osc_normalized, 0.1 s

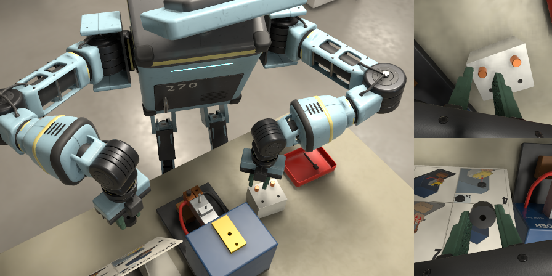R 513 -240 251, 0 -1 -100, -58 81 -1, 33. L 395 113 98, 0 0 -100, 42 91 0, 28. Base. Camera 966 -173 1091, -60 14 -79, 21 98 2

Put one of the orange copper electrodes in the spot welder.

[0.000, 0.000, 0.000, 0.000, 0.000, 0.000, 0.57, 0.003, 0.001, -0.033, 0.000, 0.000, 0.000, 0.50, 0.000, 0.000, 0.000]
